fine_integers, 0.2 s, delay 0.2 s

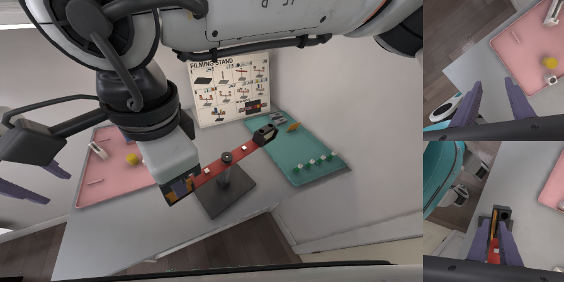R 276 57 1084, 0 0 -100, 85 53 0, 18. L 300 340 1057, 0 0 -100, 98 -19 0, 45. Base. Head -3 48. Camera 149 -4 1353, 67 -3 -74, -5 -100 0
27564,5707,108384,15277,27438,18,1809,29982,34026,105666,24191,20041,-5,4547,0,0,0,-512,8378

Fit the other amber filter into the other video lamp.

27615,5705,110084,15283,27443,24,1809,29980,34027,105660,24191,20042,-7,4547,-1,1,-3,-517,8378
